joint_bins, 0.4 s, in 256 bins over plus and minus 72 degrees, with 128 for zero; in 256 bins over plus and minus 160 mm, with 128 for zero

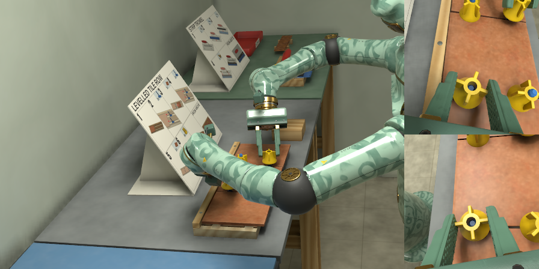R joints 98 43 -92 100 -83 68 -73, 500 -74 76, -12 63 -77, 98 21 1, 36. L joints 85 35 -74 77 140 -81 138, 580 83 75, -10 -73 -67, -99 13 0, 35. Torso joints 229. Base. Camera 198 1488 799, 28 -88 -38, -96 -26 -10

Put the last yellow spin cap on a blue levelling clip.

127 128 128 127 128 127 127 35 127 128 128 127 127 128 127 35 128 128 128 128
